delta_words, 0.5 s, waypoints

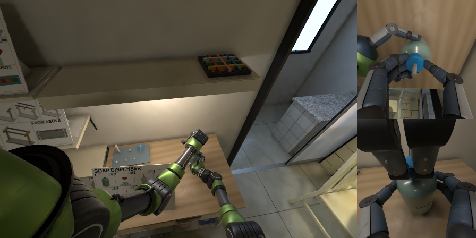R 101 880 529, -12 30 94, 99 -1 13, 69, tips 0 -43 145, 12 43 146, -12 44 146. L 99 834 537, -1 100 -2, -11 2 99, 27, tips 0 21 144, 12 -23 146, -12 -24 146. Base. Camera 970, 0 71 71, 100 0 0

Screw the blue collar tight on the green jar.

R down 1 away 1 tipaway 0 close 15t500529494i500477496m500476496 L right 0 tipaway 1 cw 28 tipright 1 open 5t500503500i500497500m500497500 B500500500
